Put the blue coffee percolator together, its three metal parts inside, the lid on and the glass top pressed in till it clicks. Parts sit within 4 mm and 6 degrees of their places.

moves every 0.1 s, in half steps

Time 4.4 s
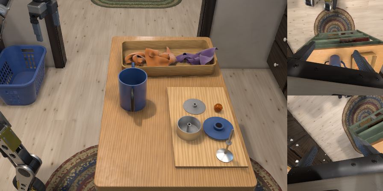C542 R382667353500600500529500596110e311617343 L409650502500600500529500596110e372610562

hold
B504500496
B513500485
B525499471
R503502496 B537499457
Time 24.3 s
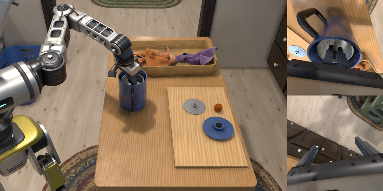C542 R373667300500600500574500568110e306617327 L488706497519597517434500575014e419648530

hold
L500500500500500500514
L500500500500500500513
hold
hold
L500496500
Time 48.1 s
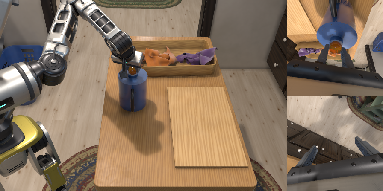C542 R373667300500600500574500568110e306617328 L488688497516587547405500532034e431630524

L500516500
L500514500
L500512500
hold
hold
L500506500498500499500
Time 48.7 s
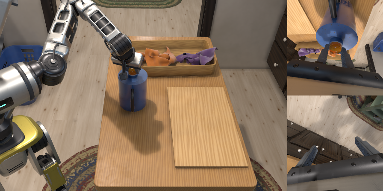C542 R373668300500600500574500568110e306617328 L488689497516586548405500531034e432630524

L500500500500500500514
hold
hold
L500498500
L500496500500500500510
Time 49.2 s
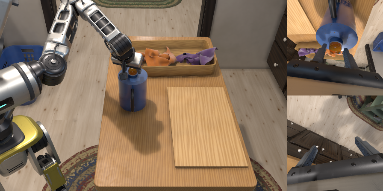C542 R373667300500600500574500568110e306617328 L488689497516586548405500531058e432630524

L500480500
L500458500500500500521
L496434499e489498502
L491420495500500500510
L482418491
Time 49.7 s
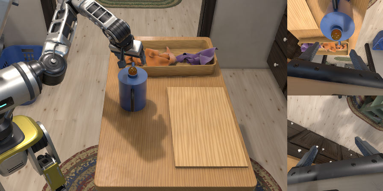C542 R373667300500600500574500568110e306617328 L486674496517586548405501532090e430628524

L473426486
L474444484
L479464488
L489482494
L496494499500500500500
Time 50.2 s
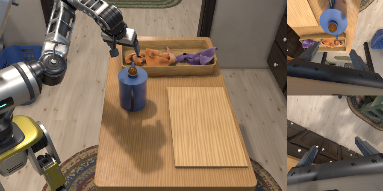C542 R373667300500600500574500568110e306617328 L481662493517586548405501532090e427625523

hold
hold
hold
hold
hold
